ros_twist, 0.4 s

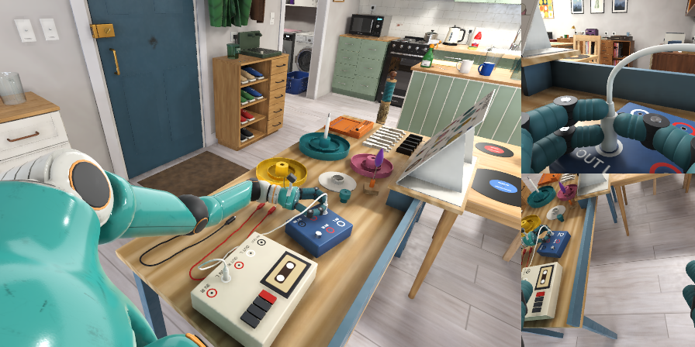R 431 -139 433, 51 62 -59, 64 -74 -22, 126, tips 0 -75 146, 12 74 147, -12 74 147. L 570 514 73, 85 -52 -1, -52 -85 -3, 5, tips 0 13 129, 12 -8 130, -12 -10 131. Base. Camera 180 -108 607, 24 82 -52, 97 -25 4

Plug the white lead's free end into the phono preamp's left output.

right_twist: {linear: {x: 0.000, y: 0.000, z: 0.000}, angular: {x: 0.00, y: 0.00, z: 0.00}}
right_gripper: {position: 0.126}
right_thumb: {thumb_x: 0.000, thumb_y: 0.000, thumb_z: 0.000}
right_index: {index_x: 0.000, index_y: 0.000, index_z: 0.000}
right_middle: {middle_x: 0.000, middle_y: 0.000, middle_z: 0.000}
left_twist: {linear: {x: 0.001, y: 0.000, z: 0.011}, angular: {x: 0.01, y: 0.01, z: 0.00}}
left_gripper: {position: 0.000}
left_thumb: {thumb_x: 0.000, thumb_y: 0.000, thumb_z: 0.000}
left_index: {index_x: 0.000, index_y: 0.000, index_z: 0.000}
left_middle: {middle_x: 0.000, middle_y: 0.000, middle_z: 0.000}
cmd_vel: {linear: {x: 0.000, y: 0.000}, angular: {z: 0.000}}
